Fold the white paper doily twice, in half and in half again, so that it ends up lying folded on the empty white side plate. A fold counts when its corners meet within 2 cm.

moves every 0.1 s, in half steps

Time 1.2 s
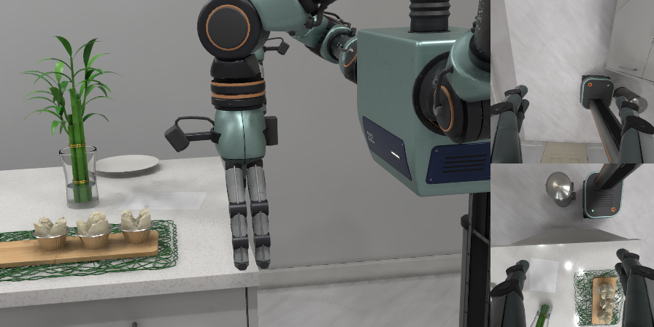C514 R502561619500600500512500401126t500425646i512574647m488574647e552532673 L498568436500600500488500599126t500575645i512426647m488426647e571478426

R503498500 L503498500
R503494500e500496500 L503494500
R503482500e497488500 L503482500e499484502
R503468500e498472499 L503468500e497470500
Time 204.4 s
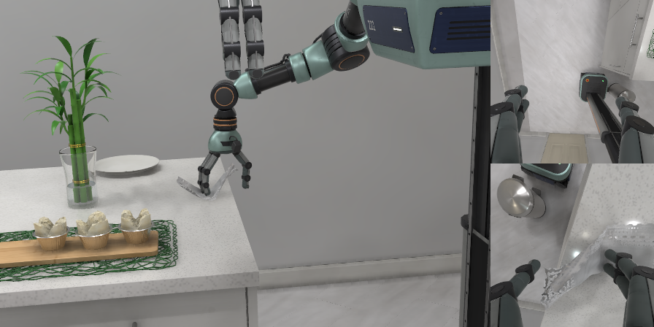C514 R484621667497600498412496453097t500442646i512557647m488556647e560535661 L498517436500600500488500599126t500575645i512426647m488426647e571427426

R495482491t500492500i500508500m500508500
R492482488t500494500i500507500m500507500
R487482484t500494500i500506500m500506500
R481482479t500495500i500505500m500505500
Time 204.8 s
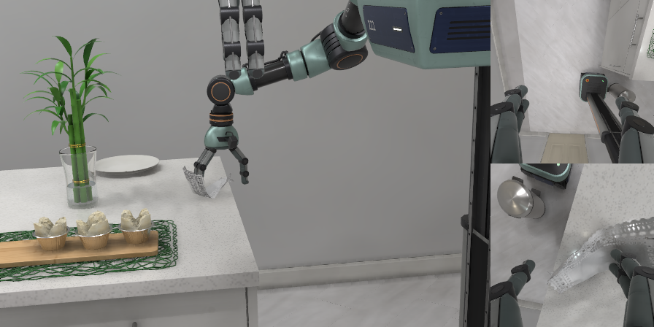C514 R481618664497600498412496453114t500434646i512565647m488565647e559535661 L498517436500600500488500599126t500575645i512426647m488426647e571427426

R478486480t500496500i500504500m500504500
R479488481
R486492489
hold
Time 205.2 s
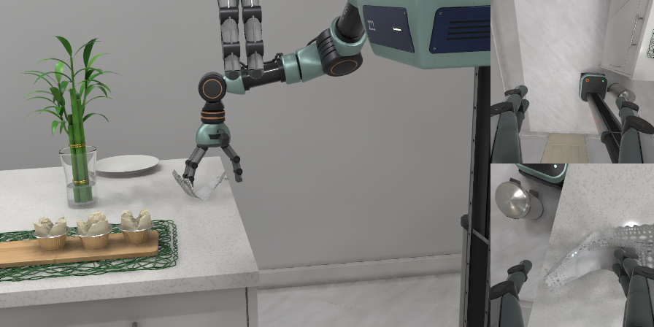C514 R477616660497600498412496453122t500430646i512569647m488569647e556538658 L498518436500600500488500599126t500575645i512426647m488426647e571427426

hold
R503498500
hold
R503486500501500498500t500501500i500499500m500499500
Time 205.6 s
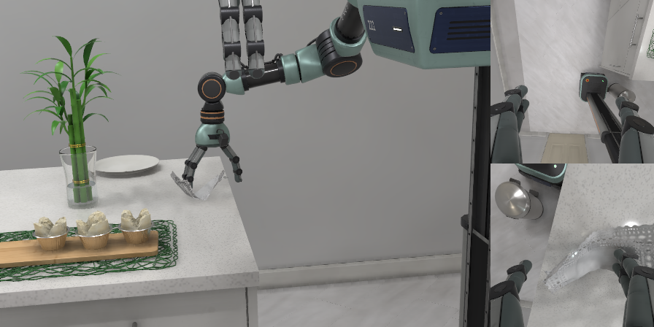C514 R477616660497600498412496453122t500430646i512569647m488569647e556538658 L498517436500600500488500599126t500575645i512426647m488426647e571427426

R506464502504500495500
R505442504503500493500t500505500i500495500m500496500
R502428501503500493500
R497434500505508491500t500511500i500489500m500490500
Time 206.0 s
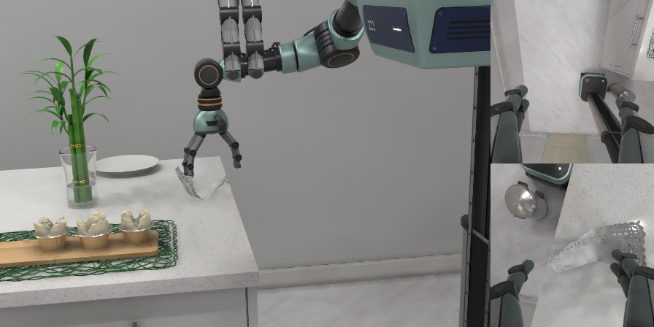C514 R477605661501600501412501453114t500434646i512565647m488566647e555532662 L498517436500600500488500599126t500575645i512426647m488426647e571427426

R494454501505520491500t500509500i500489500m500490500
R493474499502530491500t500508500i500489500m500490500
R494488498502536491500t500505500i500489500m500490500
R494498501503536490500t500505500i500489500m500490500
